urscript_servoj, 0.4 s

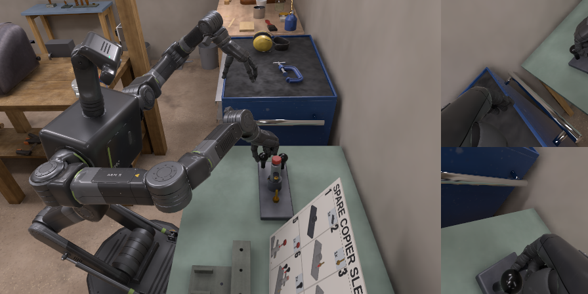R joints 107 -2 -91 74 -105 60 -142, 545 183 894, 0 0 -100, 73 69 0, 19, tips 15 24 125, 15 70 125, 7 45 69, -10 42 62, -22 41 55. L joints 27 92 25 114 94 -93 25, 393 430 1058, 0 0 -100, -100 0 0, 96, tips 15 12 123, 21 -106 124, 4 -106 125, -13 -107 122, -28 -104 102. Torso joints 175. Base. Camera 681 -625 1617, -26 72 -64, 95 30 -6
servoj([1.8661, -0.0374, -1.5863, 1.2854, -1.8325, 1.0487, -2.4761]) # right
rq_move(205) # right
set_thumb([0.015, 0.024, 0.125]) # right
set_index([0.015, 0.070, 0.125]) # right
set_middle([0.007, 0.045, 0.069]) # right
set_ring([-0.010, 0.042, 0.062]) # right
set_little([-0.022, 0.041, 0.055]) # right
servoj([0.4658, 1.6143, 0.4294, 1.9834, 1.6374, -1.6221, 0.4300]) # left
rq_move(0) # left
set_thumb([0.015, 0.012, 0.123]) # left
set_index([0.021, -0.106, 0.124]) # left
set_middle([0.004, -0.106, 0.125]) # left
set_ring([-0.013, -0.107, 0.122]) # left
set_little([-0.028, -0.104, 0.102]) # left
set_torso([0.175])
set_base([0.000, 0.000, 0.0000])

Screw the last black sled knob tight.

servoj([1.8667, -0.0390, -1.5858, 1.2819, -1.8305, 1.0507, -2.4781]) # right
rq_move(214) # right
set_thumb([-0.003, 0.027, 0.124]) # right
set_index([0.032, 0.065, 0.125]) # right
set_middle([0.007, 0.045, 0.068]) # right
set_little([-0.021, 0.041, 0.055]) # right
servoj([0.4645, 1.6151, 0.4283, 1.9826, 1.6373, -1.6202, 0.4294]) # left
